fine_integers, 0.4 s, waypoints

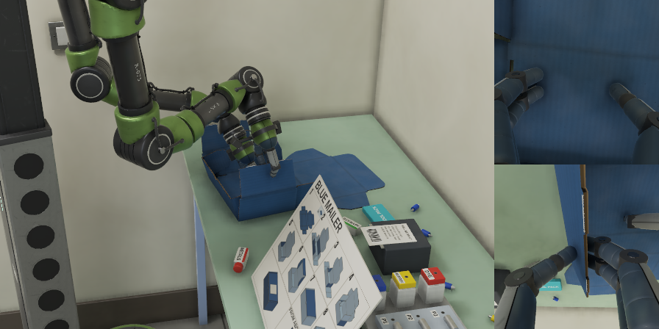R 468 -135 133, 21 -2 -98, 8 100 0, 0, tips 0 -8 143, 12 9 146, -12 10 146. L 502 17 22, 38 1 -92, -7 -100 -4, 76, tips 0 47 146, 12 -46 147, -12 -46 146. Base. Camera -296 -1551 1043, 39 79 -48, 90 -44 0
46844,-13495,13322,1201,29308,-123,29,0,-771,14291,1152,908,14564,-1152,1027,14613,50194,1735,2196,-30500,1183,-6060,7600,0,4719,14569,1152,-4560,14652,-1152,-4622,14640,0,0,0

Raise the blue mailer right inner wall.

46273,-21276,13626,3220,28540,2091,1915,0,-2206,14409,1151,2136,14556,-1152,2258,14569,49996,1863,509,-30470,1255,-5958,8150,0,5325,14619,1151,-4556,14651,-1151,-4386,14817,-2,-4,1
